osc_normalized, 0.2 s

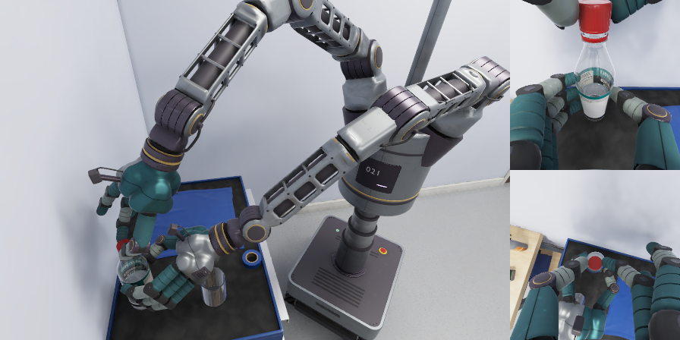R 1005 -418 256, 44 -25 -86, -49 -87 0, 28, tips 0 -30 232, 37 124 232, 0 27 234, -37 124 232. L 1001 -413 102, 64 -64 -43, -70 -71 0, 66, tips 0 47 231, 37 -44 234, 0 -47 234, -37 -44 234. Camera 1224 85 834, -67 -42 -61, -55 84 2

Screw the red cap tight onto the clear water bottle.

[-0.001, 0.002, 0.002, 0.000, 0.000, 0.000, 0.87, 0.000, 0.000, 0.000, 0.000, 0.000, 0.000, 0.000, 0.000, 0.000, 0.000, 0.000, 0.000, -0.002, 0.005, 0.003, 0.000, 0.000, 0.000, 0.49, 0.000, 0.000, 0.000, 0.000, 0.000, 0.000, 0.000, 0.000, 0.000, 0.000, 0.000, 0.000]
